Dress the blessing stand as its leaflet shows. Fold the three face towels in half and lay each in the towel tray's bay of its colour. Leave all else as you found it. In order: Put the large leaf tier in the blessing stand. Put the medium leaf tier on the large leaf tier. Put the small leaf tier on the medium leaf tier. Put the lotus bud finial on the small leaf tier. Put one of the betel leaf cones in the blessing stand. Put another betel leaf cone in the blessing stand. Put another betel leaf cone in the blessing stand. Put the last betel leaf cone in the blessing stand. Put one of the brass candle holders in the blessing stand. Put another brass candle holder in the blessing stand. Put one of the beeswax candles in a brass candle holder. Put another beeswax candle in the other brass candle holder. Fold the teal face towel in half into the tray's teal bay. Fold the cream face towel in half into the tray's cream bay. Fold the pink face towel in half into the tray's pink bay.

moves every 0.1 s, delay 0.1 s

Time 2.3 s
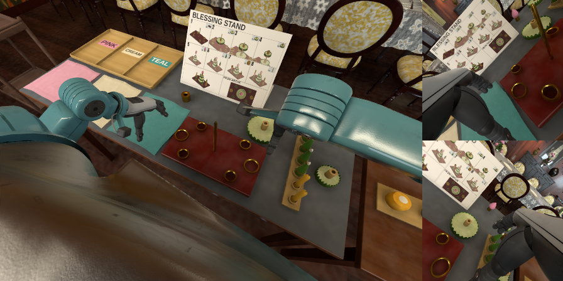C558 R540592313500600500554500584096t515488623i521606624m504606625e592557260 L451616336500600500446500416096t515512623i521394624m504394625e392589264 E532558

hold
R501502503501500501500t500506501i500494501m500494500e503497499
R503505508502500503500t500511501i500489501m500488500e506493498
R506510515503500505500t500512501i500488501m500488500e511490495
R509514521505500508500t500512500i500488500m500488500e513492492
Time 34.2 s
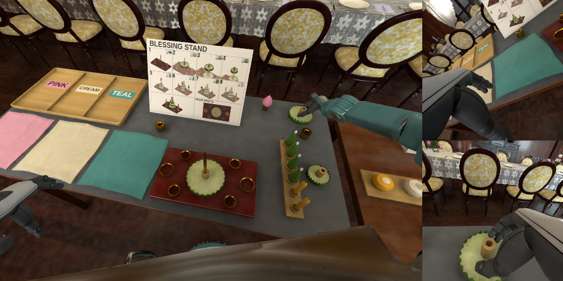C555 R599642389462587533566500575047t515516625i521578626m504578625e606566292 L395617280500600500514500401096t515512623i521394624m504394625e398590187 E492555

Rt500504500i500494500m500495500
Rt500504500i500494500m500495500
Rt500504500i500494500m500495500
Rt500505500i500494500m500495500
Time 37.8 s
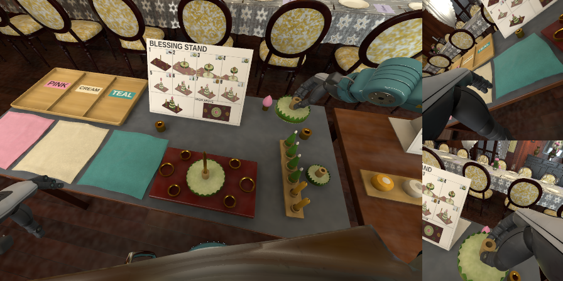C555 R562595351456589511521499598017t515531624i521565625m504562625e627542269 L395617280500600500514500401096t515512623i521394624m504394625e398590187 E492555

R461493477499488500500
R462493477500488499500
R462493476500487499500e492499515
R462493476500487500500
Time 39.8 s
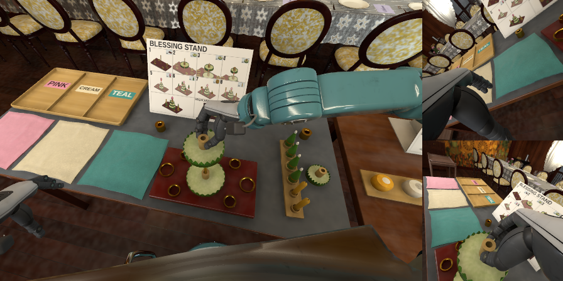C555 R494588312463591480453500588017t515531624i521565625m504562625e597549304 L395617280500600500514500401096t515512623i521394624m504394625e398590187 E492555

R500500500
R500502501501499501500
R501504502
R501506502
R501506501
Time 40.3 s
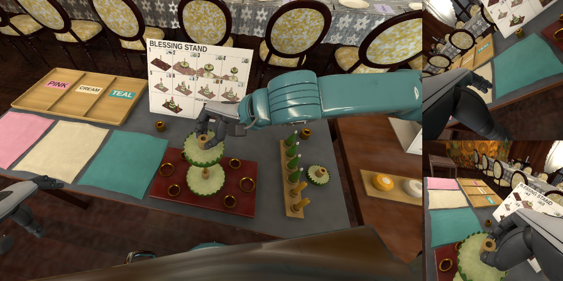C555 R494589312462591481453499588017t515531624i521565625m504562625e598550304 L395617280500600500514500401096t515512623i521394624m504394625e398590187 E492555

R500506501501500501500
R500505501
R501505501
R500505501
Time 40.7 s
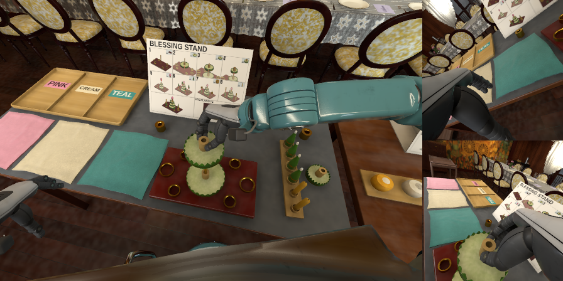C555 R494591313461590482453498588017t515531624i521565625m504562625e598552303 L395617280500600500514500401096t515512623i521394624m504394625e398590187 E492555

R500506500
R500506499
R500505500t503521492i500485495m500492497
R500505501
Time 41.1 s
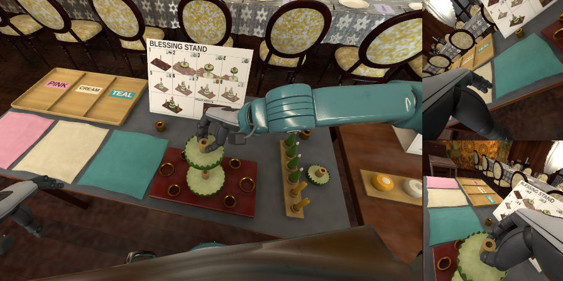C555 R494594313461590482453497588017t515531624i521565625m504562625e598553303 L395617280500600500514500401096t515512623i521394624m504394625e398590187 E492555

R500506500
R500506500
R500506500
R500505500
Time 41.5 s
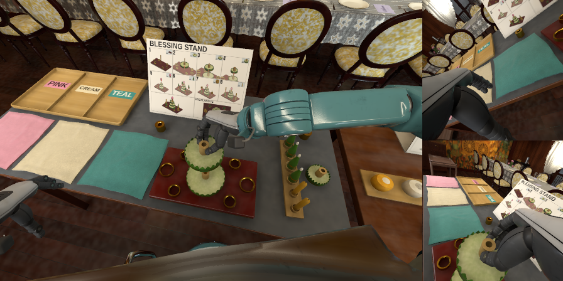C555 R494596313461590482453498588017t515532624i522565625m503561625e598555302 L395617280500600500514500401096t515512623i521394624m504394625e398590187 E492555

R500505499
R500505500
R500506500
R500506500
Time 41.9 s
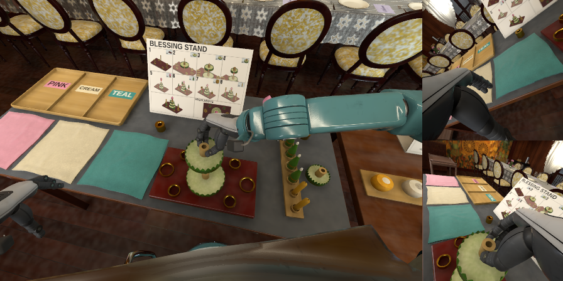C555 R494599313461590482453497588017t515532624i522565625m503561625e598556302 L395617280500600500514500401096t515512623i521394624m504394625e398590187 E492555

R500505500
R500505500
R500506500
R500506500
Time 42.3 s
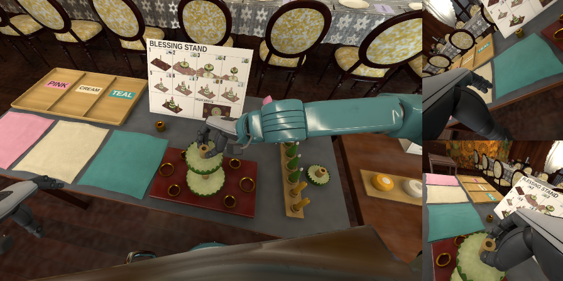C555 R494601313461590482453497588017t515532624i522565625m503561625e598558301 L395617280500600500514500401096t515512623i521394624m504394625e398590187 E492555

R500506500
R500505500
R500505500
R500506500
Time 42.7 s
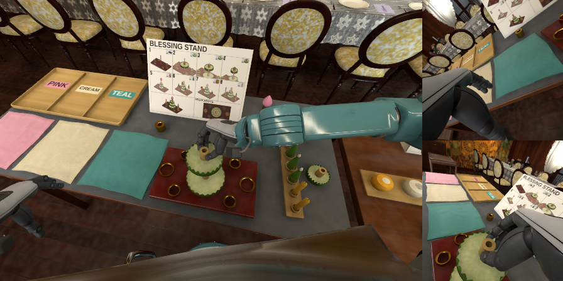C555 R494604313461590482453497588017t515532624i522565625m503561625e598559301 L395617280500600500514500401096t515512623i521394624m504394625e398590187 E492555

R500506500
R500505500
R500505500
R500506500
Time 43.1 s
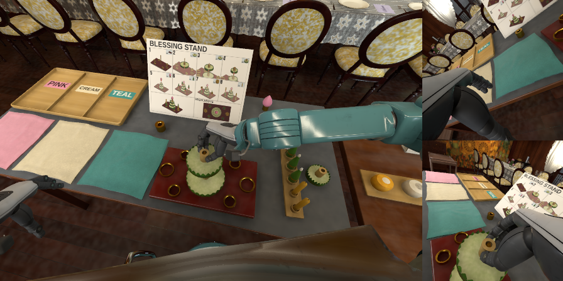C555 R494606313461590482453497588017t515532624i522565625m503561625e598561300 L395617280500600500514500401096t515512623i521394624m504394625e398590187 E492555

R500506500
R500505500
R500505500
R500506500e499500501
